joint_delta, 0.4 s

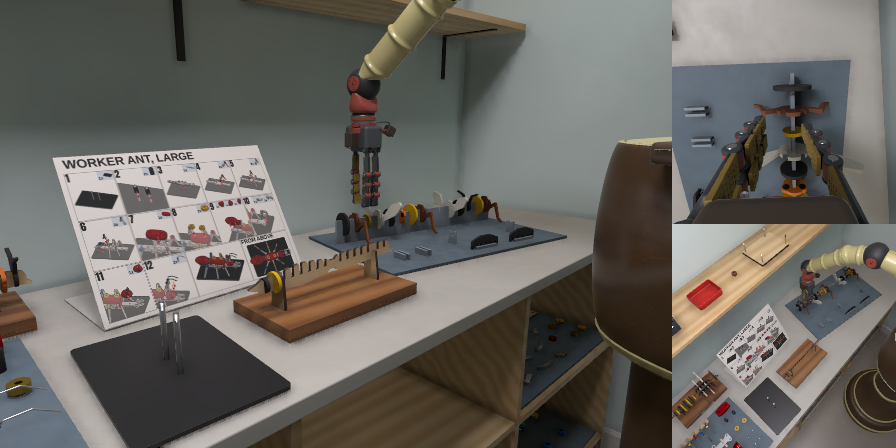R joints -27 45 33 54 0 49 -73, 680 330 126, -1 0 -100, 98 18 -1, 46. Torso joints 352. Base. Camera -431 849 338, 90 -36 -23, -37 -93 0

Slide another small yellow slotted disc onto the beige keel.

R511523495483497496493500 B500500500
